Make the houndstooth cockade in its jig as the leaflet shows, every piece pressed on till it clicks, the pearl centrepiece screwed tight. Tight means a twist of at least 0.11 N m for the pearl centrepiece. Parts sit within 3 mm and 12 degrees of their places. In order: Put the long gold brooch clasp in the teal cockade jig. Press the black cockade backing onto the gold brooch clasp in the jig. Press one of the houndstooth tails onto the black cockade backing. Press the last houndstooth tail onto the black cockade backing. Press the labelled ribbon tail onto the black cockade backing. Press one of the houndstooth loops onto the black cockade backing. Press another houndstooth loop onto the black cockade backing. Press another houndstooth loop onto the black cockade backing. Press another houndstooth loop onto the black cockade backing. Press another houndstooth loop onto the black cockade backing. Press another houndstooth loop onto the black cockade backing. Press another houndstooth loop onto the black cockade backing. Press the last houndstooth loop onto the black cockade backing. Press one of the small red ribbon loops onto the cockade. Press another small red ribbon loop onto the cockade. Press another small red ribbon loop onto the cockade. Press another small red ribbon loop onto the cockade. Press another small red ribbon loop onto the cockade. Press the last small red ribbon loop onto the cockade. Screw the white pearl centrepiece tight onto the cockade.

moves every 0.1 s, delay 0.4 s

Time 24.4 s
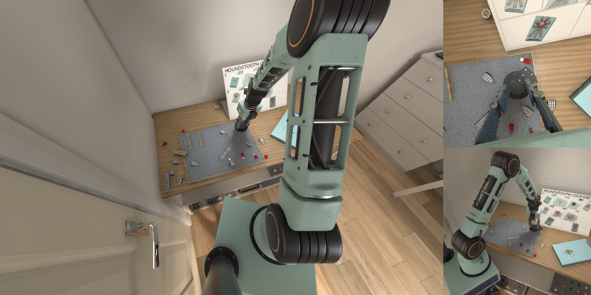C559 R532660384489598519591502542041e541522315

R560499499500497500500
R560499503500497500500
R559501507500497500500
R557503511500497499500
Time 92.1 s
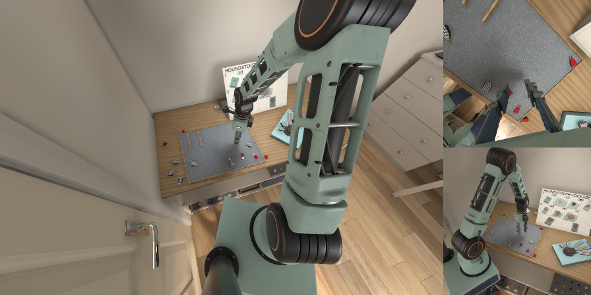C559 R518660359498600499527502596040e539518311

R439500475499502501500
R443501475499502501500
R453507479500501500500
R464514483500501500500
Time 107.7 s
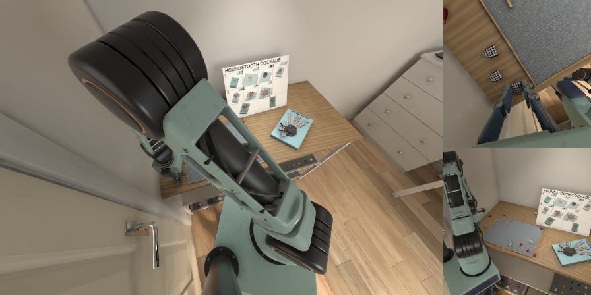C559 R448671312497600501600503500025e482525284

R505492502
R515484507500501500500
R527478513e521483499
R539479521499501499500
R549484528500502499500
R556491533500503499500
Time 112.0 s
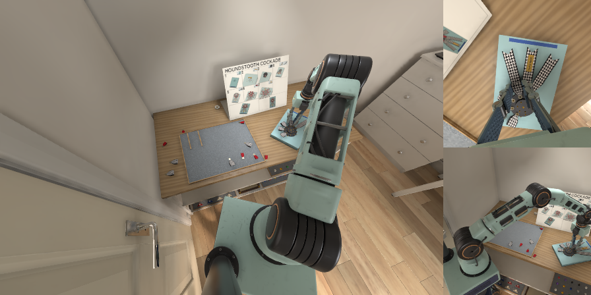C559 R606670400500600503598501479025e569555331

R500504501
R500501500
R500497500
hold
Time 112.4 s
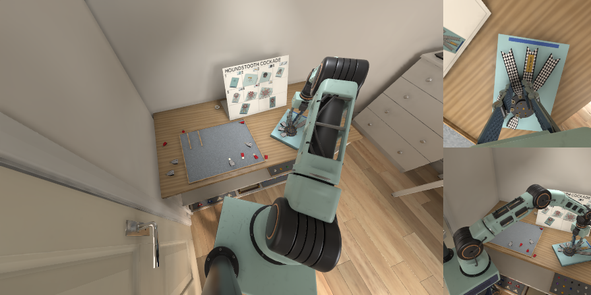C559 R606671401499600503598501479025e570557332

R500498501
R500499501
hold
hold
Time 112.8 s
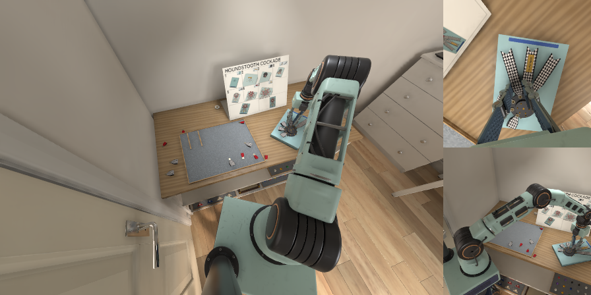C559 R606670400500600503598501479025e569556331

R500500501500500501500
R500502501500500502500
hold
R500502500501500501515
R500501500501500500507
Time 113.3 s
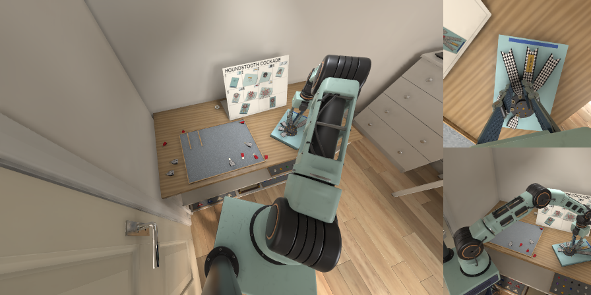C559 R606670400499600503598501479025e569555332

hold
hold
R500500500
hold
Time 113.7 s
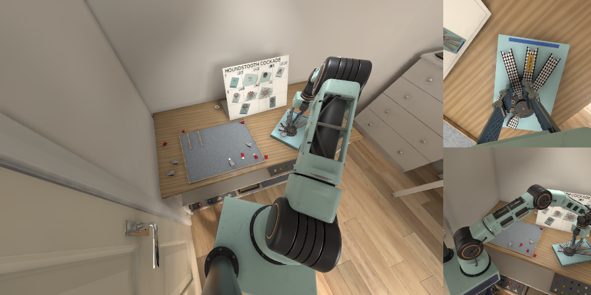C559 R606671400497600503598503479028e571556331

hold
R500497500
R500492500500500500505
R499484499
R494479497500501500506
R483479494500504501500
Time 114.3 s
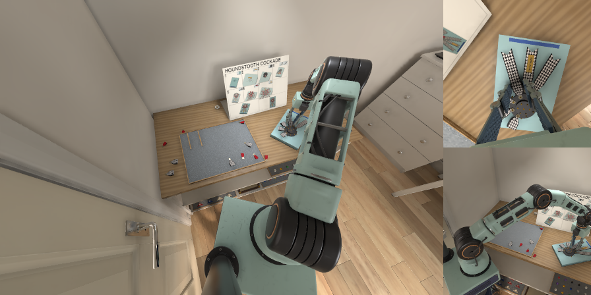C559 R606671401498600504598503479032e571556331

R471485489500506501500
R458492484499509500500
R447496480499512500500e463471493
R442499478499513500500
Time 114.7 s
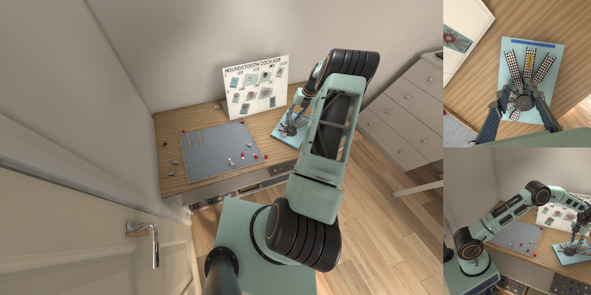C559 R604663400498600504597503478040e569551330

R439500478499514500500
R437501478499514501500
R435501476499514501500
R436501476499514501500
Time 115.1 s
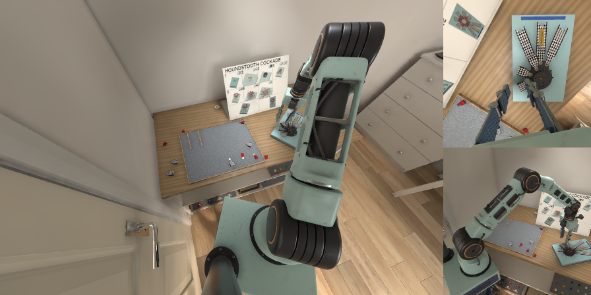C559 R584660392498600504593503463040e558538326

R437500476499513501500
R439500477499513500500
R437501476499514500500
R438500475499514501500
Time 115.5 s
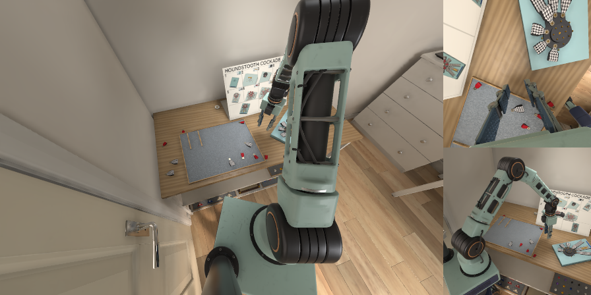C559 R556660381498600504583504444040e540529321

R438500474499514501500
R439499475499514500500
R437500475499513500500
R435499475499514501500
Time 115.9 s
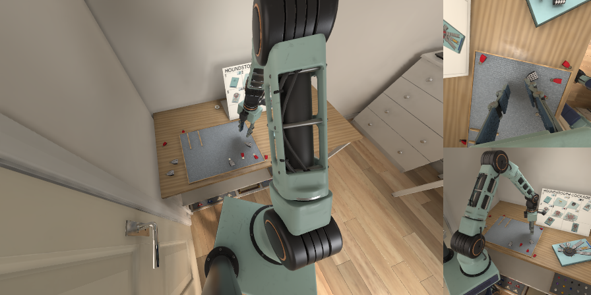C559 R529661370499600504569503428040e523523314

R435499475499514501500
R436500477500513500500
R435500477500514500500
R436500476500514501500
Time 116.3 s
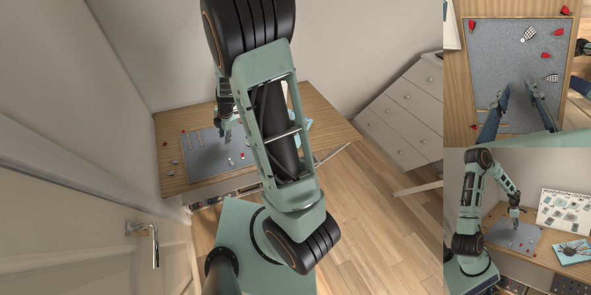C559 R501660359500600504552503415040e507521305

R438500476499514501500
R442501478499513501500
R442504480500513501500
R453513483500510500500e473520484
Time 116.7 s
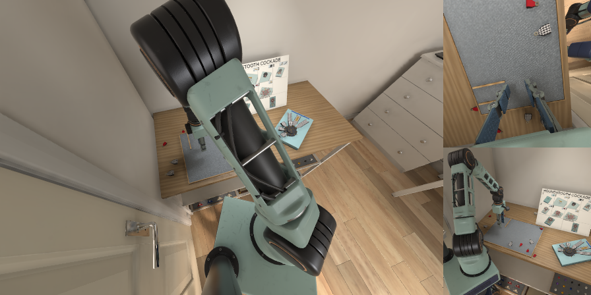C559 R472660348500600503532503405040e491523295

R465520487500507500500e476522491
R481523493500504501500e485518499
R493520498
R499513499
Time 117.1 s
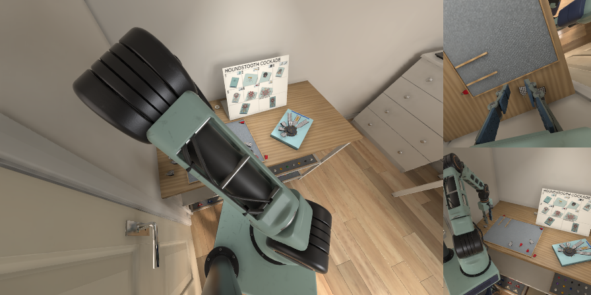C559 R446661339501600503513503401040e478529285

R500506500
R500502500
hold
hold
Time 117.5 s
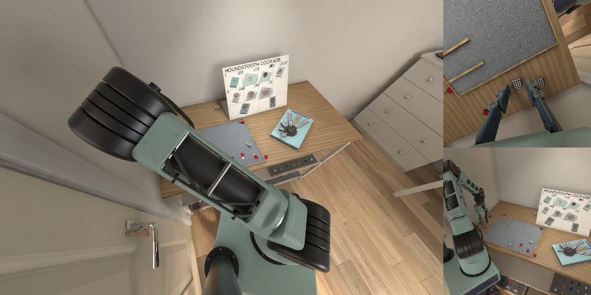C559 R439670336501600502508502400040e470537283

R500501500500501500500
R500504501
R500508501
R500511500
R500512499
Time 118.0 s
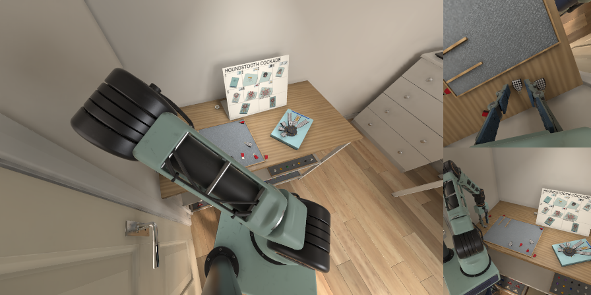C559 R439671336500600503508503400040e470538284

R499510500
hold
R500502500
R501500500500500500460
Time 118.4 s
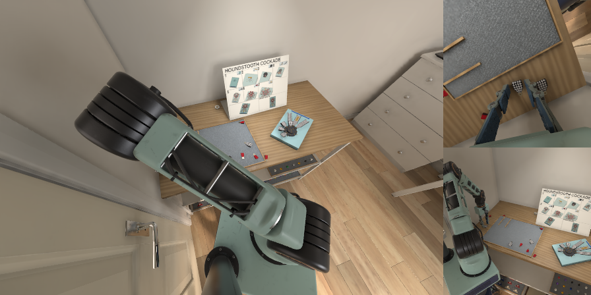C559 R439675336501600502508502400040e469540285

hold
hold
hold
hold
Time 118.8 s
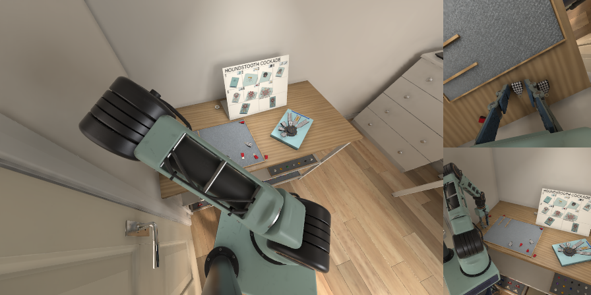C559 R438677336500600503508503400040e468542286

hold
hold
R500496500
R500491501
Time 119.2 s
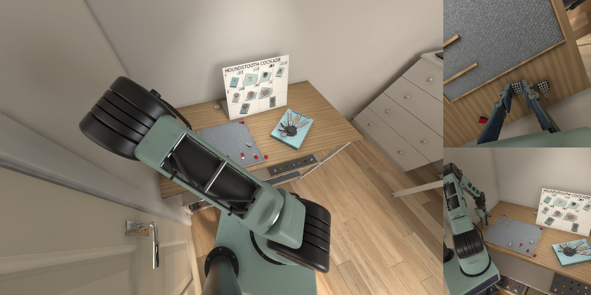C559 R439677336501600503508502400026e468542286

R501486501
R500485501
R500491500
hold
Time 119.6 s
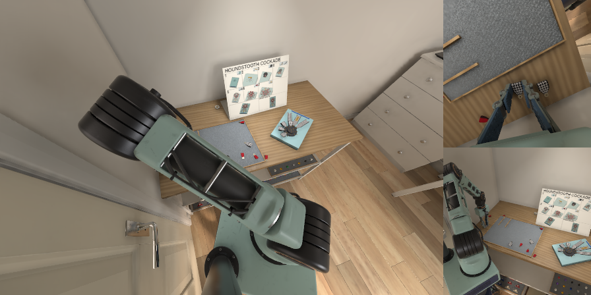C559 R439677336501600503508503400025e469541285

hold
R499500500
hold
hold
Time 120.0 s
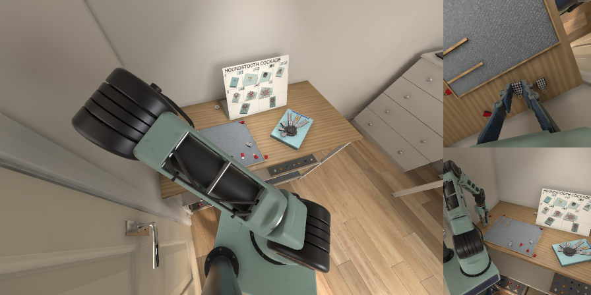C559 R439671336500600503507503400025e470538284

R502496500
R505492501
R516484504500499500500
R529479509500498500500
R543478515500497500500
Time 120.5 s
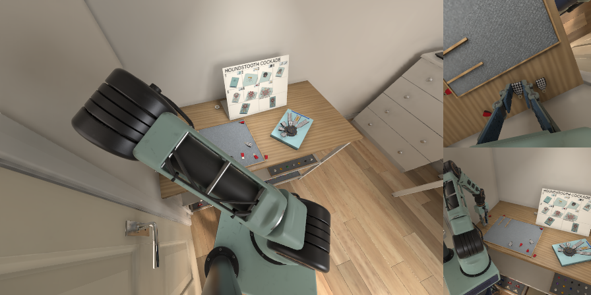C559 R439671336501600503508502400025e470538284

R555483518499496499500
R562491519499495499500
R564497519500495499500
R564500520500495499500
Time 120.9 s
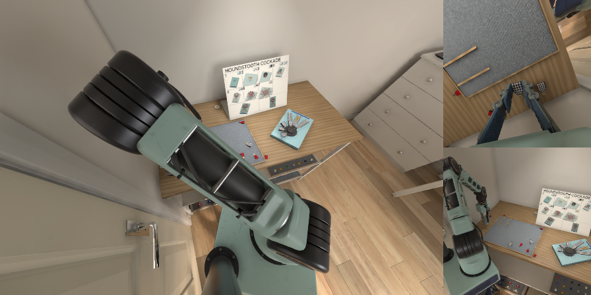C559 R446665338500600503509503400025e475532284

R564499521500495499500
R564499521501495499500
R565499520501495499500
R565499520500495499500
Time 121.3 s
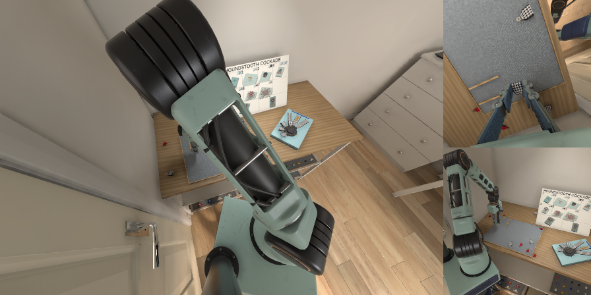C559 R472660346500600503516503401025e488524291

R565499520500494499500
R563500519500495499500
R563501519501495499500
R563501520501495499500
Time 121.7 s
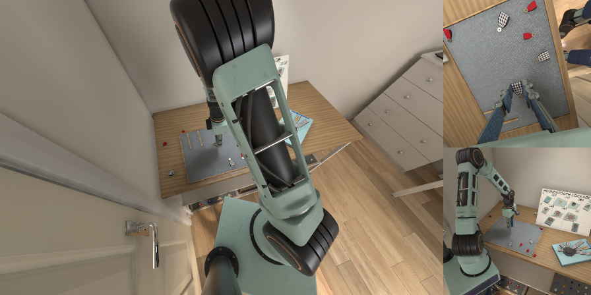C559 R497660354500600503523503403025e502521301

R563500521501495499500
R563500522500495499500
R563500522500495499500
R564501521501495499500
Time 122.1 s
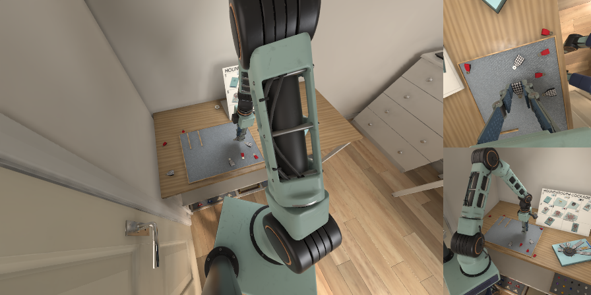C559 R529660364501600503532503405025e517521310

R565501520501495500500
R567501520501495500500e535519515
R567501520501495499500e534521514
R567501520501495499500
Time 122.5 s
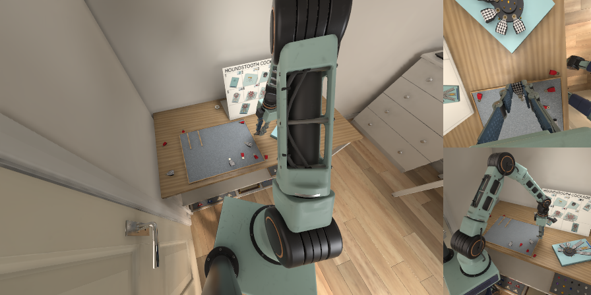C559 R557660374501600503539503408025e532526318

R565501520501495499500
R557504518501495499500
R545507515501496499500
R531512511
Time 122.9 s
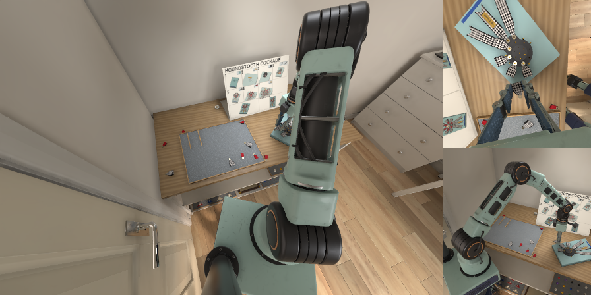C559 R586660383501600504547503412025e549534325

R518517508501499499500
R508515504501499499500
R502509501
hold
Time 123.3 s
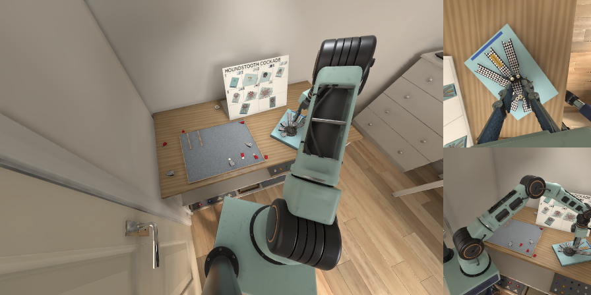C559 R611662391501600504553503415025e564547329

R499501500
hold
hold
hold
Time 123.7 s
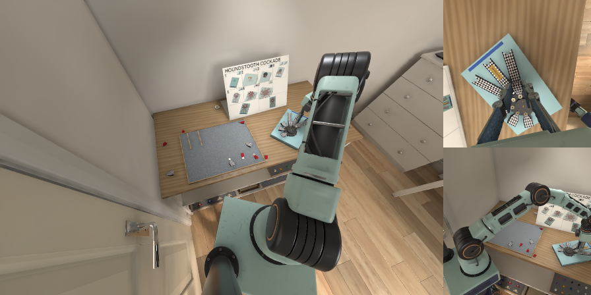C559 R616668393501600505554503416025e568553331

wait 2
R501502500
R501504500
R501506500
R500506500
R500505500
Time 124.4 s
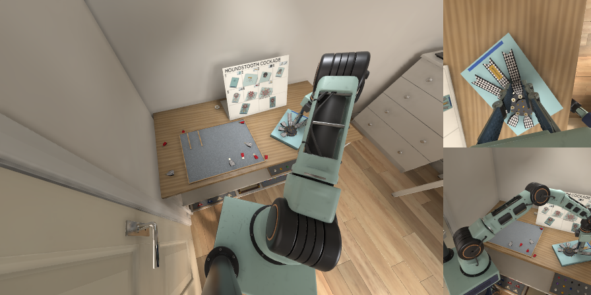C559 R616668393502600505554503416025e568553331

R500505500
hold
R500504500
R500501500
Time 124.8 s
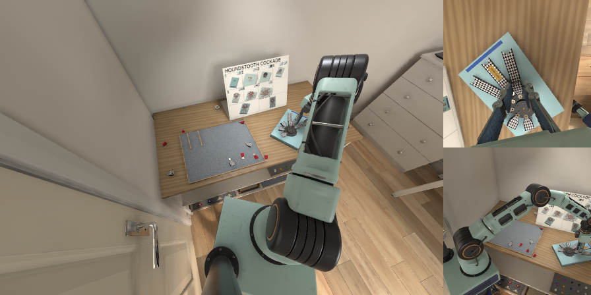C559 R616670393501600505554503416025e569555332

R500498500
R500497500
R500497500
hold
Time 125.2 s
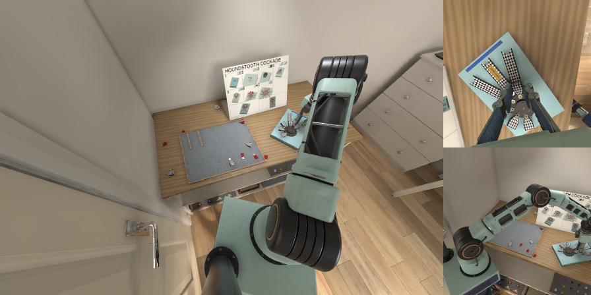C559 R616670393501600505554503416025e569555332

hold
hold
R500501500
R500502500
